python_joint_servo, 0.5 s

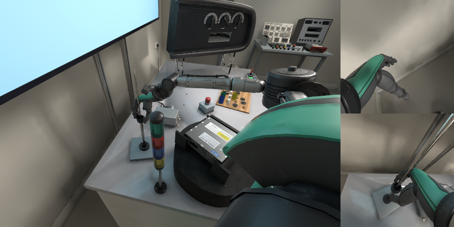R joints 69 73 -80 96 88 -39 18, 525 -305 975, -5 30 -95, 99 13 -1, 38, tips 17 23 124, 25 76 126, 6 76 126, -10 43 56, -22 42 51. L joints 9 29 -12 121 2 -97 52, 449 280 947, -1 0 -100, -82 -57 1, 96, tips 15 12 123, 21 -106 124, 4 -106 125, -13 -107 122, -28 -104 102. Torso joints 345. Base. Head -42 38. Camera 80 -58 1412, 56 -53 -64, -67 -74 2
right.servo_j([1.204, 1.269, -1.398, 1.674, 1.544, -0.684, 0.321])
right.gripper.move(0.038)
right.move_thumb(0.017, 0.023, 0.124)
right.move_index(0.025, 0.076, 0.126)
right.move_middle(0.006, 0.076, 0.126)
right.move_ring(-0.010, 0.043, 0.056)
right.move_little(-0.022, 0.042, 0.051)
left.servo_j([0.158, 0.502, -0.214, 2.109, 0.027, -1.699, 0.907])
left.gripper.move(0.096)
left.move_thumb(0.015, 0.012, 0.123)
left.move_index(0.021, -0.106, 0.124)
left.move_middle(0.004, -0.106, 0.125)
left.move_ring(-0.013, -0.107, 0.122)
left.move_little(-0.028, -0.104, 0.102)
torso.move(0.345)
base.move(0.000, 0.000, 0.000)
head.move(-0.732, 0.661)

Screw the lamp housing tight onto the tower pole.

right.servo_j([1.214, 0.912, -1.241, 1.031, 2.066, -1.314, -0.942])
right.gripper.move(0.027)
right.move_thumb(0.015, 0.025, 0.124)
right.move_index(0.024, 0.068, 0.125)
right.move_middle(0.006, 0.066, 0.125)
right.move_ring(-0.010, 0.041, 0.066)
right.move_little(-0.021, 0.039, 0.060)
left.servo_j([0.158, 0.503, -0.213, 2.109, 0.028, -1.699, 0.907])
